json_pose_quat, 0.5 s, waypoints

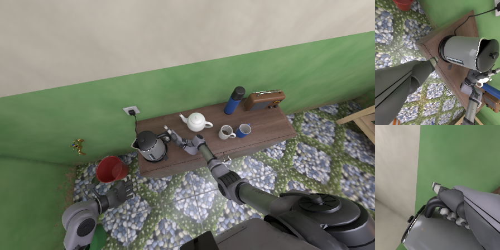R 493 39 994, 6 96 29, 99 -10 12, 0, tips 65 95 80, 21 36 71, 5 37 69, -11 34 60, -26 33 54. L 298 189 1055, -1 -99 -15, -24 -14 96, 28, tips 56 -104 74, 30 -140 101, 5 -153 102, -20 -144 98, -45 -123 84. Base. Head -23 66. Camera 214 -23 1702, 38 -16 -91, -39 -92 0
{"right": {"position": [0.493, 0.039, 0.994], "rotation": [0.511, -0.409, -0.434, -0.619], "gripper": 0.000, "thumb": [0.065, 0.095, 0.080], "index": [0.021, 0.036, 0.071], "middle": [0.005, 0.037, 0.069], "ring": [-0.011, 0.034, 0.060], "little": [-0.026, 0.033, 0.054]}, "left": {"position": [0.298, 0.189, 1.055], "rotation": [0.648, 0.752, -0.092, 0.076], "gripper": 0.028, "thumb": [0.056, -0.104, 0.074], "index": [0.030, -0.140, 0.101], "middle": [0.005, -0.153, 0.102], "ring": [-0.020, -0.144, 0.098], "little": [-0.045, -0.123, 0.084]}, "base": [0.000, 0.000, 0.000], "head": [-0.402, 1.150]}

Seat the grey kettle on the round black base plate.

{"right": {"position": [0.494, 0.040, 0.997], "rotation": [0.516, -0.404, -0.427, -0.623], "index": [0.021, 0.036, 0.068], "middle": [0.005, 0.040, 0.067], "ring": [-0.011, 0.038, 0.059], "little": [-0.026, 0.036, 0.051]}, "left": {"position": [0.299, 0.189, 1.055], "index": [0.031, -0.143, 0.098], "ring": [-0.020, -0.145, 0.097], "little": [-0.044, -0.124, 0.084]}}
